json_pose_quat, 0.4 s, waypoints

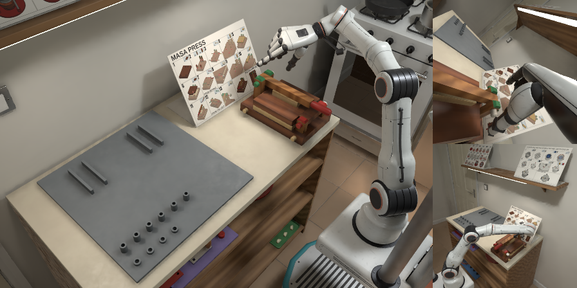R 690 -138 188, 43 24 -87, 31 87 39, 92, tips 21 -12 176, 21 141 179, 9 62 106, -14 57 94, -30 55 84. Base. Camera -102 957 1070, 51 -49 -71, -69 -72 1
{"arm": {"position": [0.690, -0.138, 0.188], "rotation": [0.192, 0.197, 0.947, 0.167], "gripper": 0.092, "thumb": [0.021, -0.012, 0.176], "index": [0.021, 0.141, 0.179], "middle": [0.009, 0.062, 0.106], "ring": [-0.014, 0.057, 0.094], "little": [-0.030, 0.055, 0.084]}, "base": [0.000, 0.000, 0.000]}

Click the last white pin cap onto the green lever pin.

{"arm": {"position": [0.690, -0.123, 0.189], "rotation": [0.190, 0.089, 0.973, 0.100], "index": [0.021, 0.145, 0.177], "ring": [-0.014, 0.058, 0.093], "little": [-0.029, 0.055, 0.084]}}
